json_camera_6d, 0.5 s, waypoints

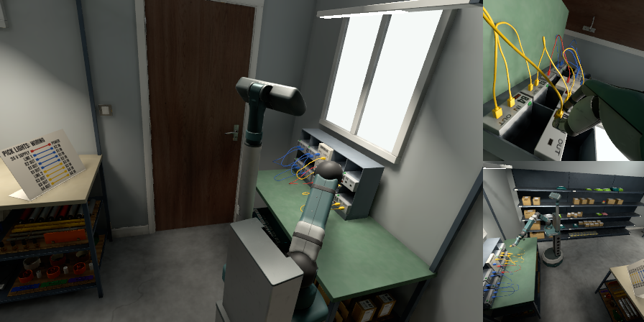R 538 139 1494, 77 33 55, -39 -44 81, 3, tips 15 33 124, 16 58 126, 7 45 63. Base. Camera 918, 10 -91 -41
{"arm": {"position": [0.538, 0.139, 1.494], "rotation": [-0.509, 0.835, 0.207, -0.391, -0.439, 0.809], "gripper": 0.003, "thumb": [0.015, 0.033, 0.124], "index": [0.016, 0.058, 0.126], "middle": [0.007, 0.045, 0.063]}, "base": [0.000, 0.000, 0.000]}

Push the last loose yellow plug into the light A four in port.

{"arm": {"position": [0.549, 0.126, 1.517], "rotation": [-0.507, 0.836, 0.209, -0.394, -0.441, 0.807], "gripper": 0.000, "thumb": [0.017, 0.051, 0.118], "index": [0.019, 0.039, 0.119], "middle": [0.007, 0.045, 0.063]}, "base": [0.000, 0.000, 0.000]}
